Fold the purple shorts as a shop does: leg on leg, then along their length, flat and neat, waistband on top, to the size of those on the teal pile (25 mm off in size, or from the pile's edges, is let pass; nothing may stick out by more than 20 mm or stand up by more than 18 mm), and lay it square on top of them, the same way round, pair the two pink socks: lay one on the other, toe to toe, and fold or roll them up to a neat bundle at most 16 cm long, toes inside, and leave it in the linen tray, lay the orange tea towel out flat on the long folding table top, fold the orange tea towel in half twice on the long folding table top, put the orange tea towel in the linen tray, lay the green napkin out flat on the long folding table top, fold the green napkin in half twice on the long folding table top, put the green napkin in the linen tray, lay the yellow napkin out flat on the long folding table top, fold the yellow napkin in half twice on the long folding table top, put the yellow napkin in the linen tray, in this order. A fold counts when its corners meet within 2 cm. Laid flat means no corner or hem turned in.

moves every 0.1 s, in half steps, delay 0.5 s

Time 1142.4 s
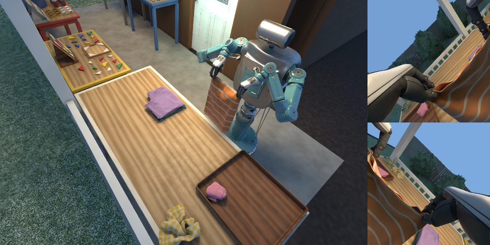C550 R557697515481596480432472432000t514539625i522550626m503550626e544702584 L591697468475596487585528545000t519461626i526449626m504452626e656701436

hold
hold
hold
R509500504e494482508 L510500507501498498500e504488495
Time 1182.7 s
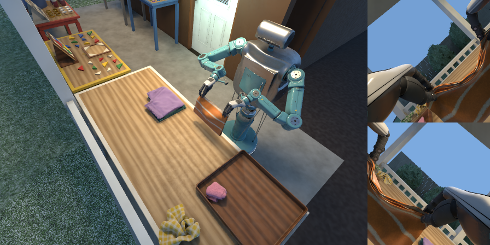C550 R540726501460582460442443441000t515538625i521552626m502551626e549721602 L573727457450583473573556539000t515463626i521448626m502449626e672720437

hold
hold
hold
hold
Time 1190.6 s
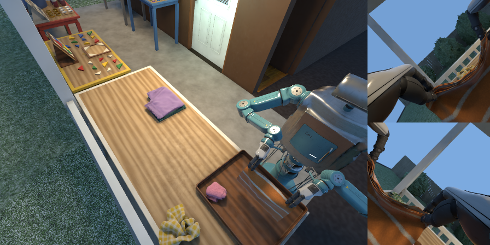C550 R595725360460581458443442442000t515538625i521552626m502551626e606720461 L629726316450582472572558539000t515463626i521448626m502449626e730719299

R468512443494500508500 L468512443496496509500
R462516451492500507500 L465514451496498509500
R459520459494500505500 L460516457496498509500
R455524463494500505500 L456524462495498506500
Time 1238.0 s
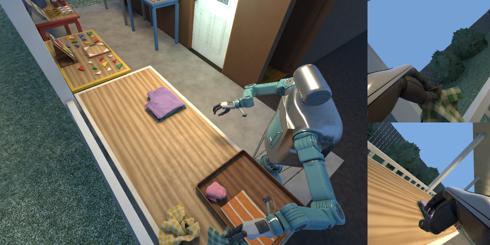C550 R567746476452588504412452505025t515527624i521566625m504566625e641743535 L546687278439577481573564523000t518463626i522452625m505455625e653704303

L500500500500500500500
hold
hold
hold
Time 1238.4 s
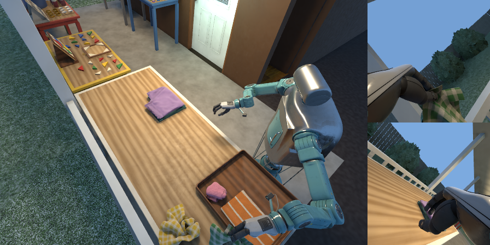C550 R567746476452588504412452505025t515527624i521566625m504566625e641743535 L546684279438577481573564523000t518463626i522452625m505455625e652704303

hold
hold
hold
L506494522500502500500
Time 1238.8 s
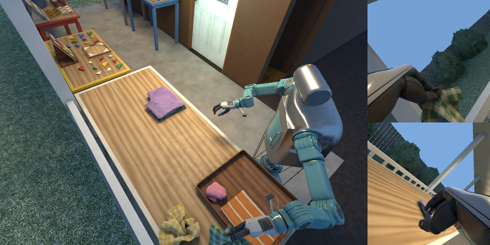C550 R567746476452588504412452505025t515527624i521566625m504566625e641743535 L546684279438576481573565522000t518463626i522452625m505455625e652704303

L512486547500506500500
L517478570500508500500
L521476586500510500500
L519474594500512500500
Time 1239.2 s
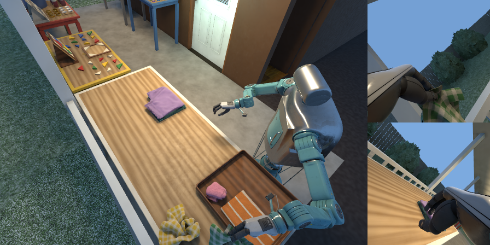C550 R567746476452588504412452505025t515527624i521566625m504566625e641743535 L546684279438576481573565522000t518463626i522452625m505455625e652704303

L518472596501514498500
L515476596501514498500
L513480595501512498500
L513480595500512500500
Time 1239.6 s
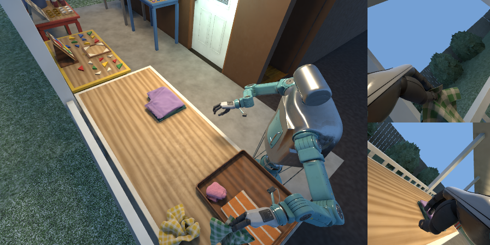C550 R567746476452588504412452505025t515527624i521566625m504566625e641743535 L549681290437576484574565519000t518463626i522452625m505455625e654705303

L512482597500512500500
L508488599501512498500
L504494601501514498500
L504498598500514500500
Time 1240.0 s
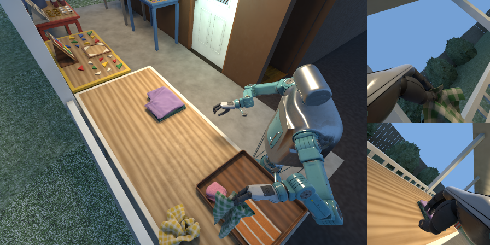C550 R567746476452588504412452505025t515527624i521566625m504566625e641743535 L553676310436576490575564512000t517463626i522452625m505455625e652704303

L503498595500512500500
L502498597500510500500
L501500598501510498500
L501500598501512498500
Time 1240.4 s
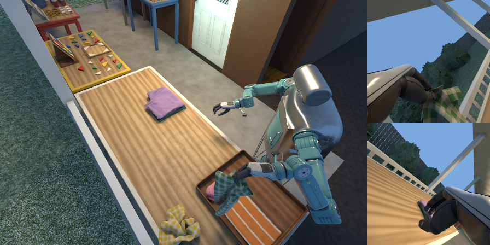C550 R567746476452588504412452505025t515527624i521566625m504566625e641743535 L555673331436577495576564506000t517463626i522452625m505455625e647700303

L501502596500512500500e452466517
L498502596502512501500
L495504599502512501500
L495498599500510500500
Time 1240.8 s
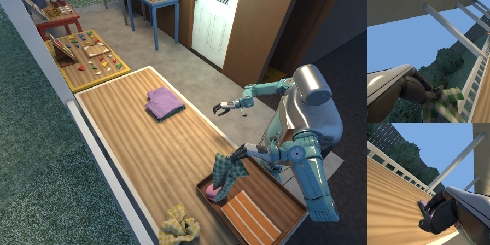C550 R567746476452588504412452505025t515527624i521566625m504566625e641743535 L555672351436577500577564500000t517463626i522452625m505455625e641693305

L495500599500510500500e440456540
L493502600500510500500
L491506601500512500500
L491504601500512500500
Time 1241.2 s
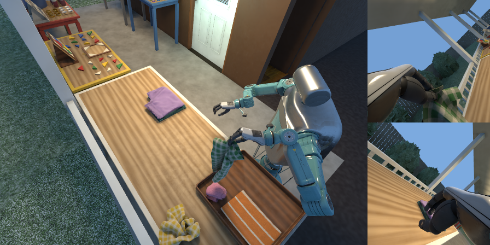C550 R567747476452588504412452505025t515527624i521566625m504566625e640744535 L555673372436577506576564494000t517463626i522453625m505455625e630685309

L490502600502510501500
L487502598502510501500e447470567
L484502598500512500500
L481502598500512500500
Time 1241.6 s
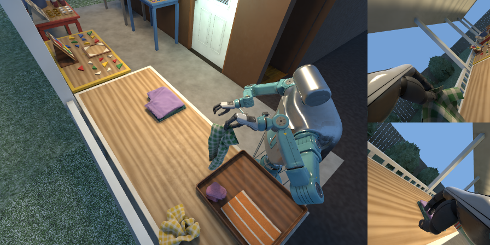C550 R567746476452588504412452505025t515527624i521566625m504566625e640743535 L554673393437577510576564488000t517463626i522453625m505455625e618676319

L479500597500510500500e456480575
L484500578500508500500e471480561
L489500554502506501500
L495498526e498484519
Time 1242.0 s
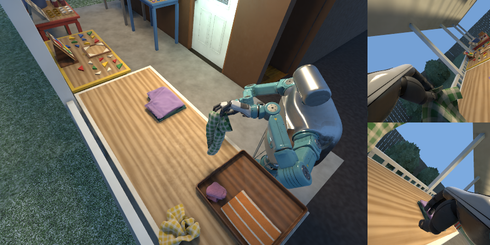C550 R567746476452588504412452505025t515527624i521566625m504566625e640744535 L552674414438577515575564483000t517463626i522453625m505455625e607669333

hold
hold
hold
hold
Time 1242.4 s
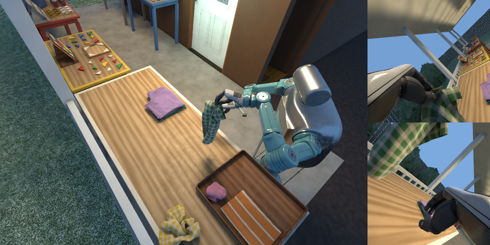C550 R567747476452588504412452505025t515527624i521566625m504566625e640744535 L548674432439577519574564478000t517463626i522453625m505455625e601664346

hold
B500497503
B501490510
L500500503 B501481519
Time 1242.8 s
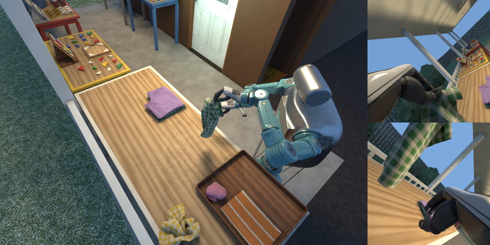C550 R567746476452588504412452505025t515527624i521566625m504566625e640743535 L548674435439577520573564477000t517463626i522453625m505455625e601663346

B502473527
B503465534
B504458541
B505452548
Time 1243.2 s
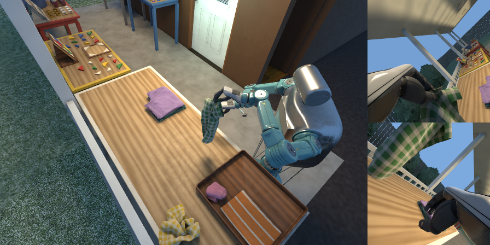C550 R567746476452588503412452504025t515527624i521566625m504566625e639743536 L548674434439577520573564478000t517463626i522453625m505455625e602663347

B506446554
B506441559
B507437563
B508434566
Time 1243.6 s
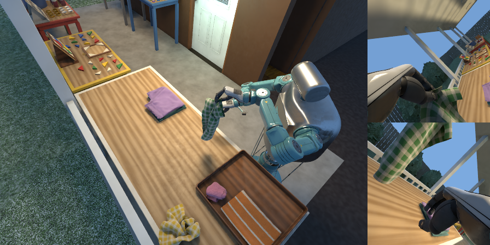C550 R565746477452588499412452497025t515527624i521566625m504566625e631743545 L550674434437577514575564485000t517463626i522452625m505455625e613663353

B508432569
L497502500498500499500 B508431570
L500500500 B508431570
B508431569
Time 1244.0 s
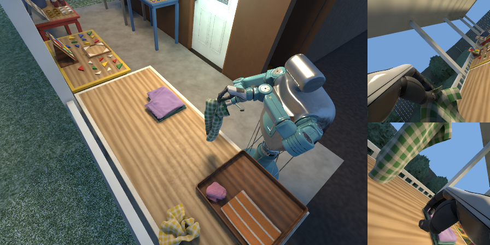C550 R561746480453588491414452482025t515527624i521566625m504566625e614743558 L553674435436577503576564497000t517463626i522452625m505455625e630663366

B508433567
B508436564
B507440560
B506445555
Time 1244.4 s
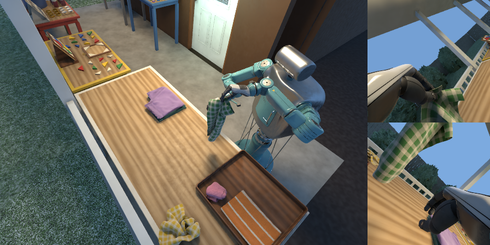C550 R556746482456588481420452464025t515527624i521566625m504566625e591743569 L557674436437577490576564513000t517463626i522452625m505455625e647663385

B505451550
B504457544
B503464536
B502471529
